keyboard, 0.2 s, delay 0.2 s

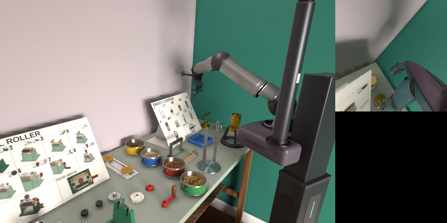R 215 340 1519, 1 100 -2, 23 1 97, 75, tips 15 2 125, 24 92 126, 6 92 125, -10 40 66, -21 40 59. Base. Camera 582, 1 30 96, 100 -2 0

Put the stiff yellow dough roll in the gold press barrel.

> f33 w16 q14
